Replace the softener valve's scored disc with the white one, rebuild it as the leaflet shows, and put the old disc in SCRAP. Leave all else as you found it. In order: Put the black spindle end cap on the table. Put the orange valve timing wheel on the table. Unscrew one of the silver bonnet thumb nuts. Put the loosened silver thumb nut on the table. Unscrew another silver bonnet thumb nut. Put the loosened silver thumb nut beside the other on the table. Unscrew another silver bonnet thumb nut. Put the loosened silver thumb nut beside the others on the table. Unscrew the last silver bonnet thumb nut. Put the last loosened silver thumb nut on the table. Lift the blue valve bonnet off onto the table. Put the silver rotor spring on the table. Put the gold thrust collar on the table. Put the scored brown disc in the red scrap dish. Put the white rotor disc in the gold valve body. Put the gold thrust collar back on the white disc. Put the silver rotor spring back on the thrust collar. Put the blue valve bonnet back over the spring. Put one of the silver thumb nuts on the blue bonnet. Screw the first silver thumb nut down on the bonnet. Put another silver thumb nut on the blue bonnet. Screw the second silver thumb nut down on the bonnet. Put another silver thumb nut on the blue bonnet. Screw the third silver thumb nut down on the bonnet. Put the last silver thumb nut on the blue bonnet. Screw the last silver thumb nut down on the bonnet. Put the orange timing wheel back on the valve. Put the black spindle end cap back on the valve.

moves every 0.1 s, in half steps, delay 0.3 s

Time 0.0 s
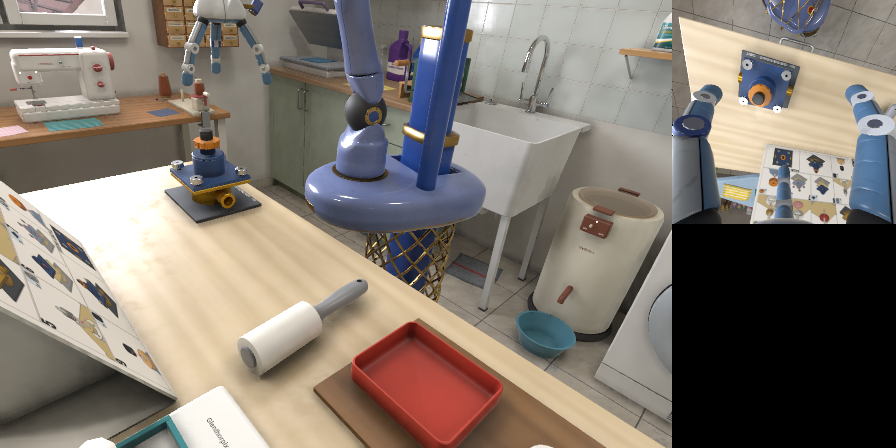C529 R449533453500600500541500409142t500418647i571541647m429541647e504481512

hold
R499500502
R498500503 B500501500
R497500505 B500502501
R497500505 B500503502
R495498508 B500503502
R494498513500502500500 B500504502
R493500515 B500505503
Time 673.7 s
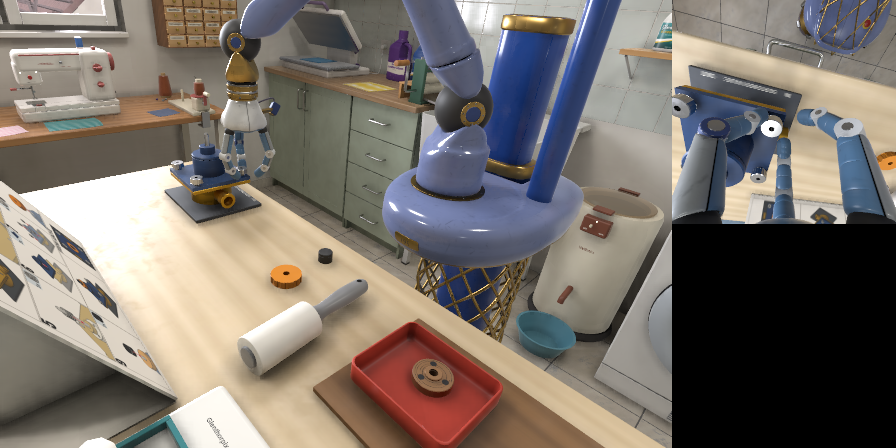C529 R457581455499600500541501409038t500471647i523513646m478513647e523470454

Rt500509497
Rt500509497
R500500496t500509497
R502500504t500510497
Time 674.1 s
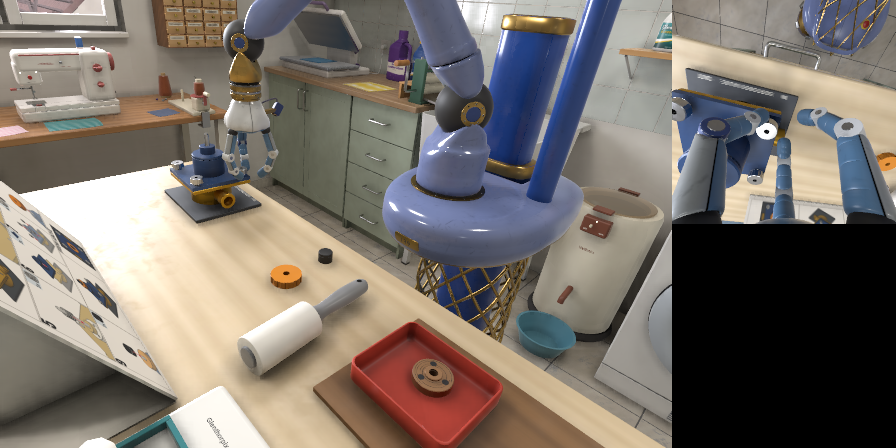C529 R458581455499600500541501409037t500472647i523513646m478513647e524470454

R503500514
R503498521
R502498523
R497500517t500496501
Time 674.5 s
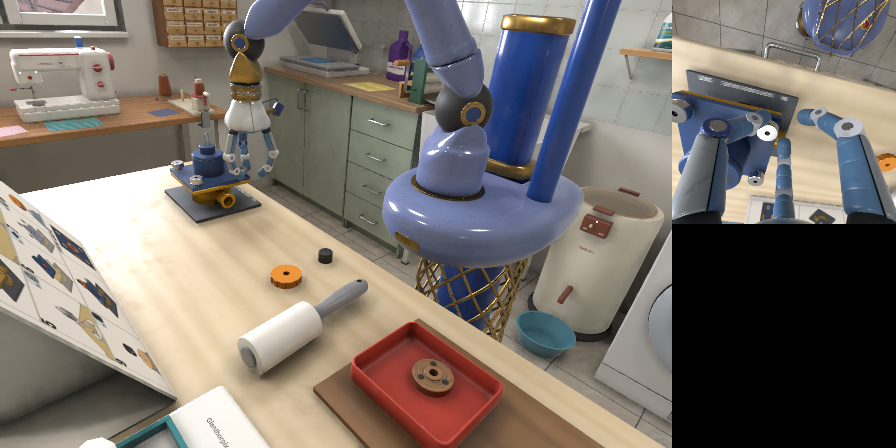C529 R459581457499600500541500409032t500480645i523513646m478513647e524470455

R491500506t500493502
R489500502t500493502m501496499
R488500504m501495499
R487500506m501494499
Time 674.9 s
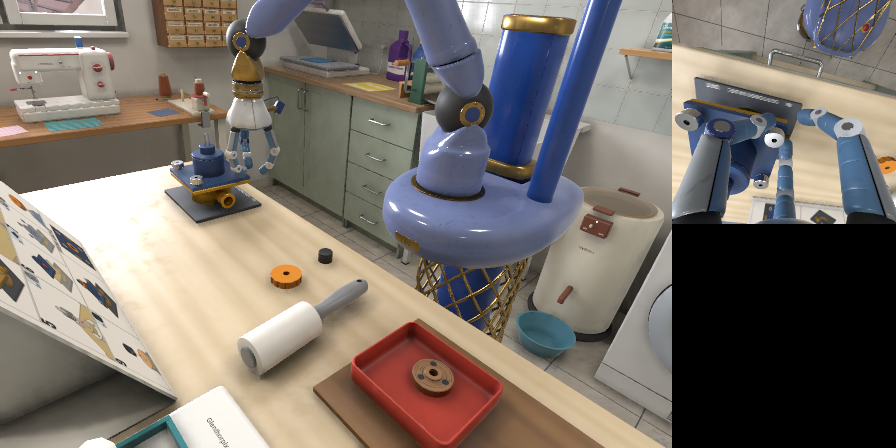C529 R458581459500600500541500409035t500478645i523513646m477517647e523470456

R487500509m501493499
R488500511m501492499
R491500514m502491498
R495500516m503490498e495504497
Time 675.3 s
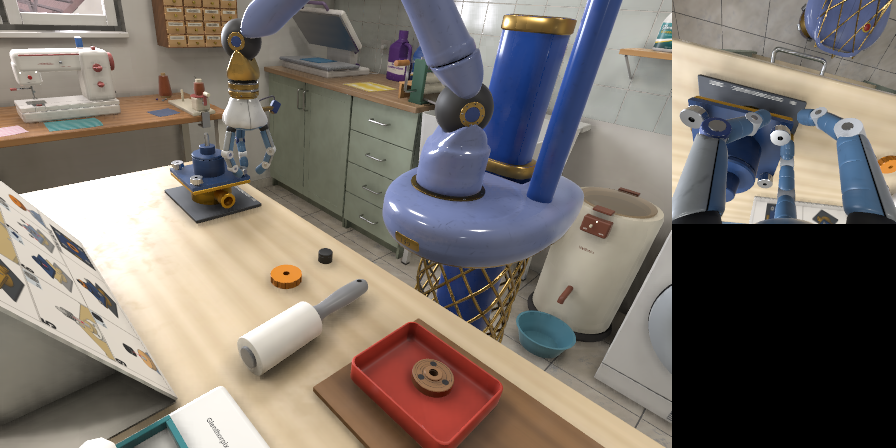C529 R456581460500600500542500409038t500474646i523513646m477519647e522471456

R496500514m505489497
R491500506
R486500496m508493497
R482500487m505496498
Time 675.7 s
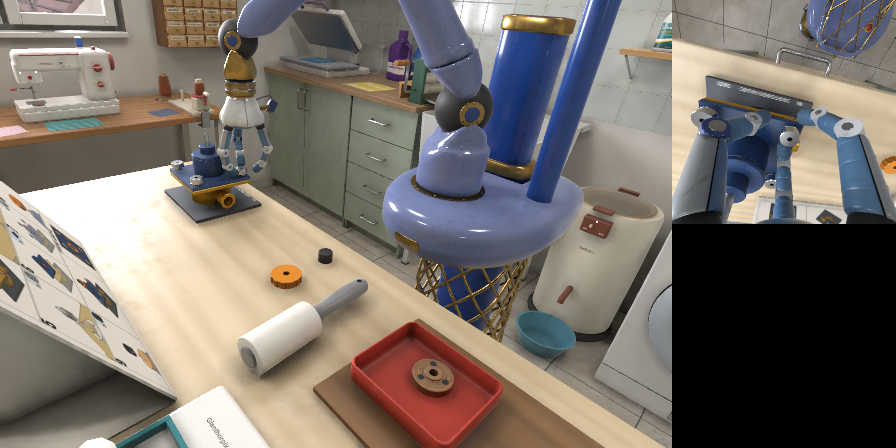C529 R454581462500600500541500409039t500474646i523513646m472513647e521472456

R482500484m500504501
R489500488m498506502
R496498491m498507502
R500500488
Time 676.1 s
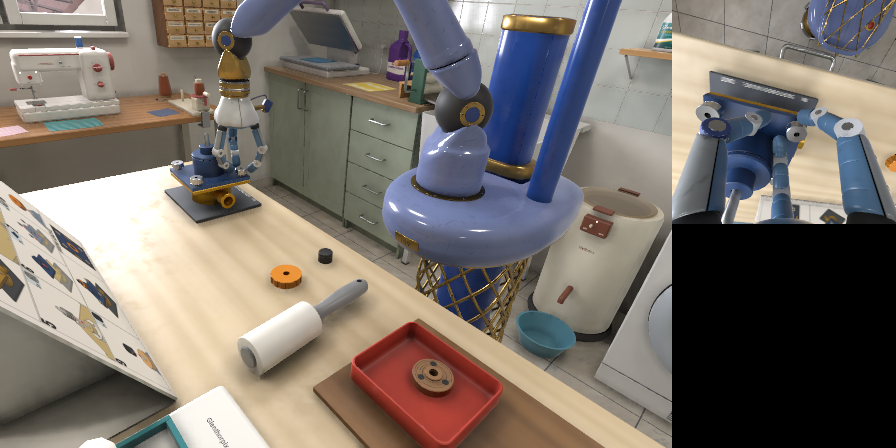C529 R451581460500600500541500409033t500474646i524513647m480506645e518473455

R500500488i495502499
R499500487
R498500489i493502499
R496500488i492503499
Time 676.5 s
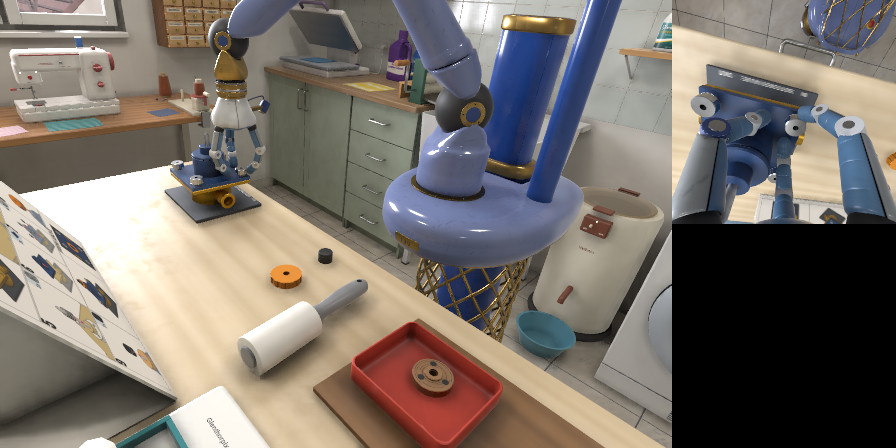C529 R451581459500600500541500409037t500474646i527511647m478513646e518473454

R493498489i491502498
R500498486i491501498
R510498485i491499498
R517498485i495497498
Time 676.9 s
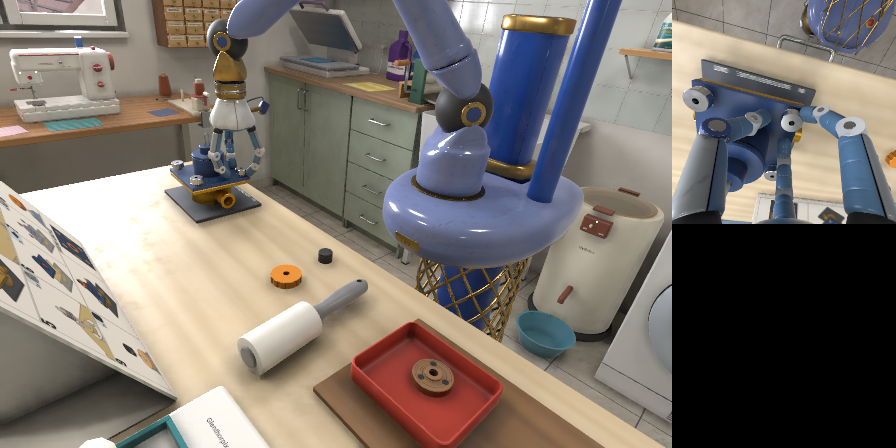C529 R450581456500600500541500409038t500474646i526516648m478513647e518474453

R517500485i502498500
R511500493i504498501
R511500502i504499501
R512502507t500504499
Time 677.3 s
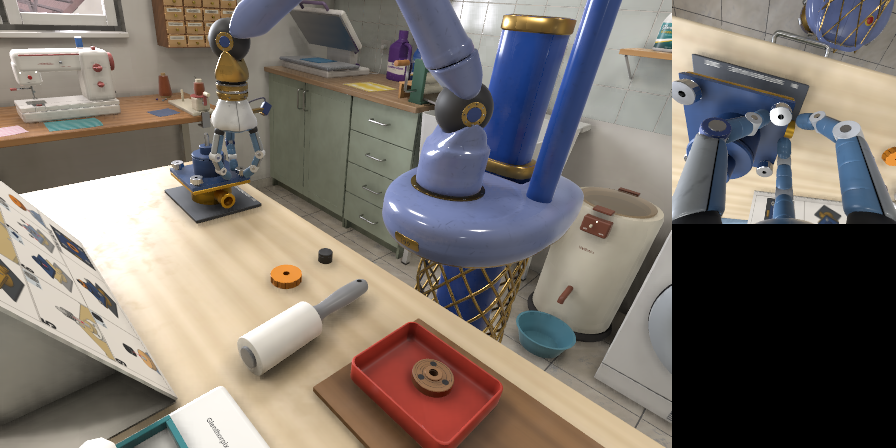C529 R453581453499600500541501409035t500472647i518514645m478513647e520472452

R514502509t500505499
R512500507t500506499
R513500506
R513502501t500507498
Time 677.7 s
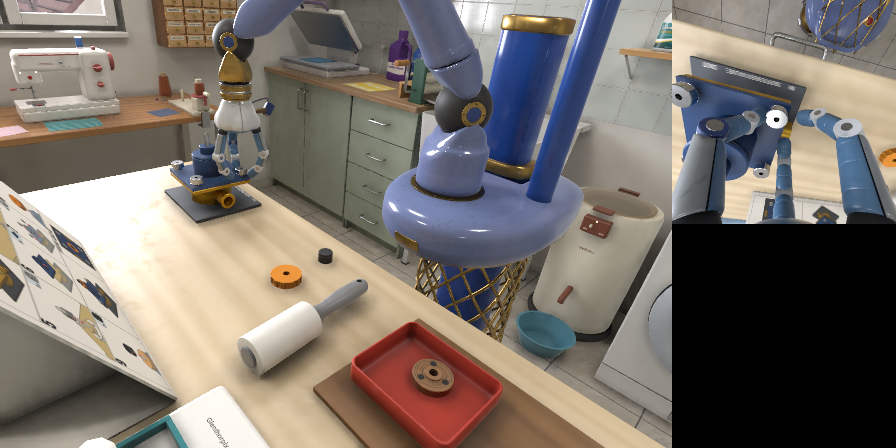C529 R454581454499600500541501409038t500470647i522513646m478513647e521471453

R514502500t500507498
R514500497t500508498
R514500497
R510500504t500509497
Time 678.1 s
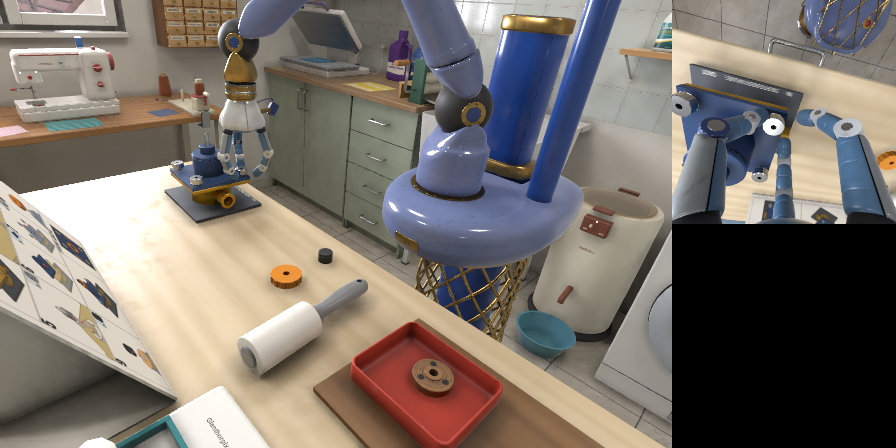C529 R456581455499600500541501409037t500471647i522513646m478513647e522471453

R508500514t500509497
R503500521t500508497
R502500523t500503499
R498500515t500496501
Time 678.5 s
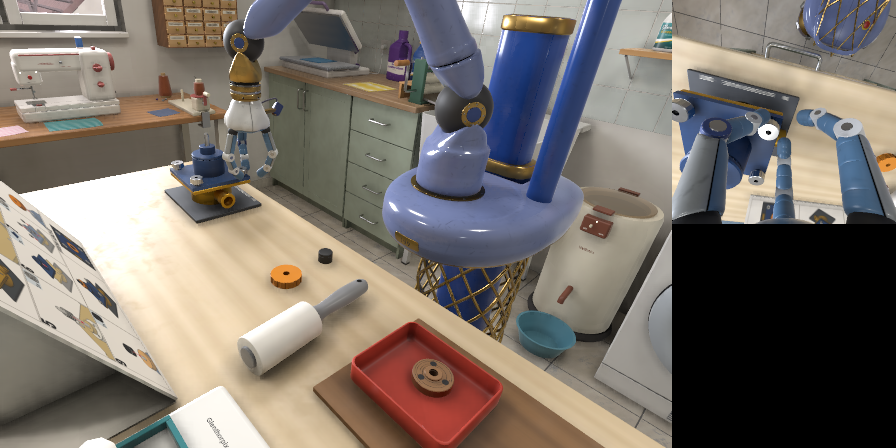C529 R458581457499600500541501409033t500477646i522513646m478513647e524470454

R491500506t500494502
R489500502m501496499
R488500504m501494499
R489500507m501493499
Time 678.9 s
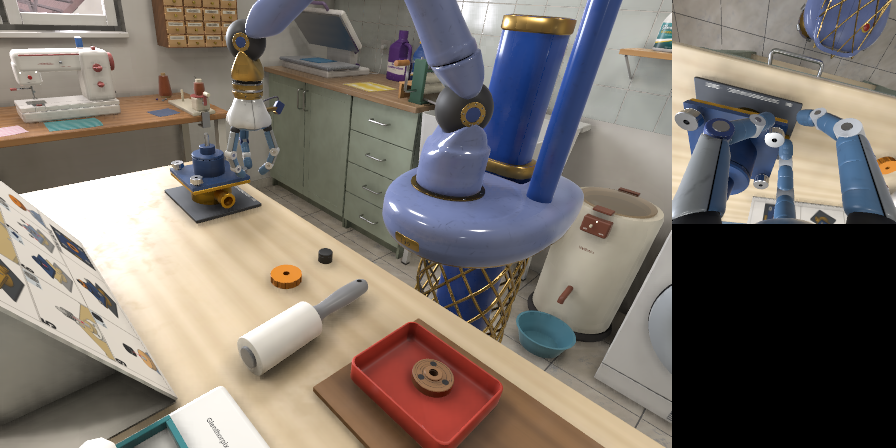C529 R458581459500600500541500409035t500477646i522513646m477517647e523470455

R487498509
R490498512m502492498
R493500515m502490498
R496502514m505492498
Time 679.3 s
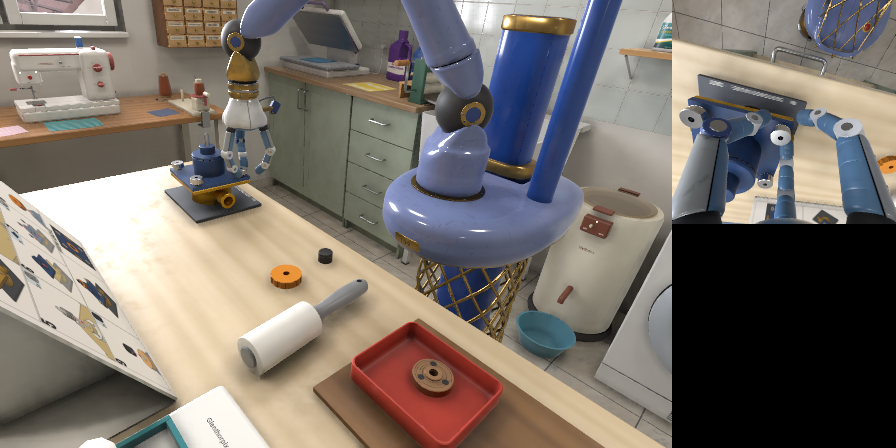C529 R456581460500600500542500409038t500475646i522513646m476518647e522471455

R498500515m506491497
R500500512m508493497
Rm508495497
Rm507497498
